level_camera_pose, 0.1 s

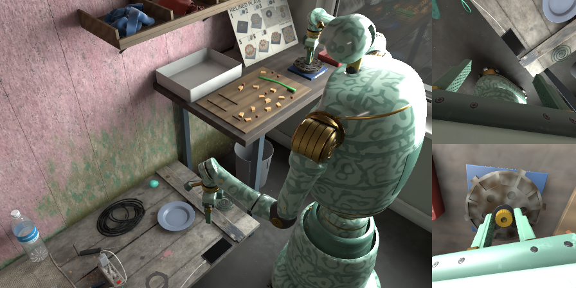R 459 863 1621, 0 100 0, -45 0 -89, 36. L -23 1116 896, 0 100 0, 16 0 99, 110. Base. Camera 1746, 0 66 75, 100 0 0
R615716655500600500455500411036 L494779474500600500516500599110 B500500500

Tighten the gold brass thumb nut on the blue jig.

R615716655500600500454500411036
